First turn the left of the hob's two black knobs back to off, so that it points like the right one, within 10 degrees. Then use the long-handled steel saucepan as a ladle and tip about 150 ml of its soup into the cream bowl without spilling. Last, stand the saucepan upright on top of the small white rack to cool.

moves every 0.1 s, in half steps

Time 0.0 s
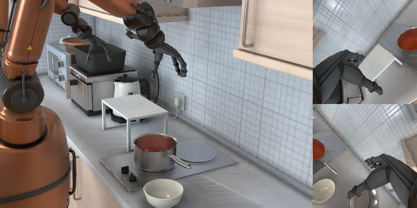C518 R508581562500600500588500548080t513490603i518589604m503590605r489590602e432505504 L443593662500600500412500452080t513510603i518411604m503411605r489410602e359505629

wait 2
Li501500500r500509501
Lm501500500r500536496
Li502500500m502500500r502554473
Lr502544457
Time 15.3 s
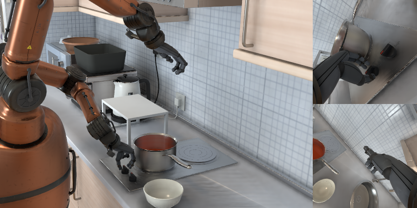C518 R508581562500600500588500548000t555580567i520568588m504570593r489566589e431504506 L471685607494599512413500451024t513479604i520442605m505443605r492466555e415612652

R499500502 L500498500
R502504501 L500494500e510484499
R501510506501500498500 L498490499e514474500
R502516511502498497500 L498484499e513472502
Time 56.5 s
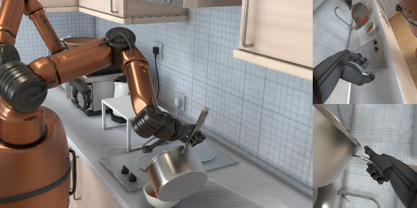C518 R534629525568572489537479591000t554581567i519535553m504535550r490535546e471560565 L426637644500600500414500552024t513479604i520442605m505443605r492466555e366525658

hold
hold
hold
hold
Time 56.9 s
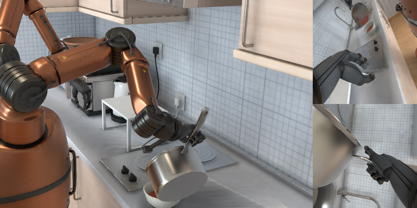C518 R534629525568572489537479591000t554581567i519535553m504535550r490535546e471560565 L426637644500600500414500552024t513479604i520442605m505443605r492466555e366525658

R496494499501500503500
R494492501499500502500
R495492504497500501500
R495492504497500501500
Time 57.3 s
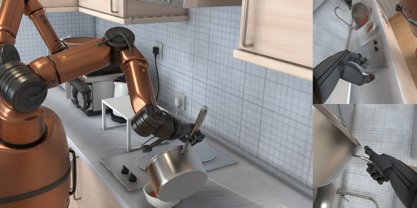C518 R534628526569571487537481591000t554581567i519535553m504535550r490535546e470560566 L426637644500600500414500552024t513479604i520442605m505443605r492466555e366525658

R495492504497500501500
R495492504497500501500
R493492503496500502500
hold
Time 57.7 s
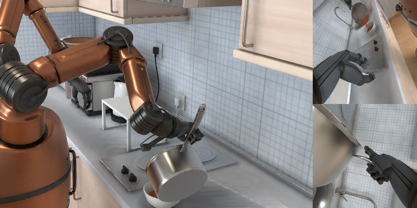C518 R533628526570570485536484592000t554581567i519535553m504535550r490535546e469559568 L426637644500600500414500552024t513479604i520442605m505443605r492466555e366525658

R497496501499500502500
R497496501
hold
hold
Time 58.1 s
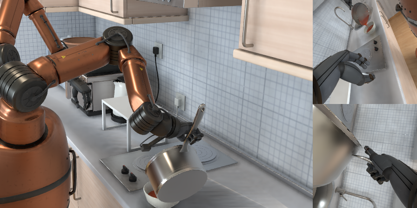C518 R533628526570569484536484592000t554581567i519535553m504535550r490535546e469560569 L426637644500600500414500552024t513479604i520442605m505443605r492466555e366525658

hold
R498494499
R498494499502500504500
R501494496504500505500
